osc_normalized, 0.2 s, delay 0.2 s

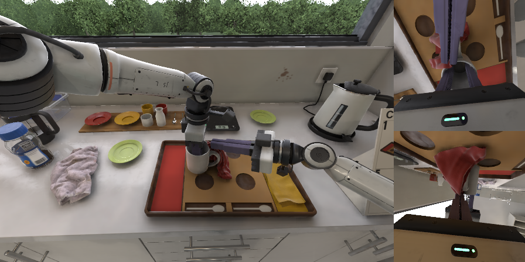R 507 -82 126, 45 87 -22, -89 46 2, 2. L 512 -26 54, 0 0 -100, -98 21 0, 36. Base. Head -3 39. Camera 156 -5 466, 78 -4 -63, -5 -100 0

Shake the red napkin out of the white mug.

[0.004, 0.027, 0.025, -0.065, 0.015, 0.094, 1.00, 0.001, 0.002, 0.015, 0.000, 0.000, 0.000, -0.09, 0.000, 0.000, 0.000, 0.000, 0.000]
